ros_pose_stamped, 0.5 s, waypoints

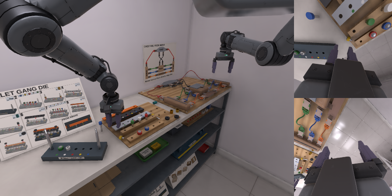R 590 -188 256, 0 0 -100, 0 -100 0, 94. L 152 446 106, 2 2 -100, -7 -100 -2, 32. Base. Camera -407 239 490, 91 8 -40, 8 -100 -2
right_pose: {position: {x: 0.5902, y: -0.1882, z: 0.2558}, orientation: {x: 1.000, y: 0.000, z: 0.000, w: 0.000}}
right_gripper: {position: 0.0940}
left_pose: {position: {x: 0.1516, y: 0.4456, z: 0.1059}, orientation: {x: -0.999, y: 0.036, z: -0.008, w: 0.009}}
left_gripper: {position: 0.0323}
base: {forward: 0.0000, left: 0.0000, turn_left: 0.000}

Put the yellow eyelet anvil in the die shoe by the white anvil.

left_pose: {position: {x: 0.1610, y: 0.4210, z: 0.0662}, orientation: {x: -0.992, y: 0.130, z: 0.000, w: 0.001}}
base: {forward: 0.0000, left: 0.0001, turn_left: 0.000}
